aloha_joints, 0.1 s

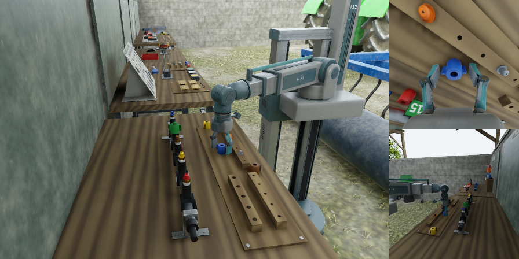R joints 66 88 53 53 0 -88 -12, 277 -517 30, 0 0 -100, 81 59 0, 64. Torso joints 651. Camera 1237 -783 568, -90 15 -41, 16 99 -1
[1.157, 1.530, 0.053, 0.053, 0.000, -1.530, -0.215, 0.67, 0.651]

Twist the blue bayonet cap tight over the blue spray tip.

[1.157, 1.530, 0.053, 0.053, 0.000, -1.531, -0.215, 0.43, 0.651]
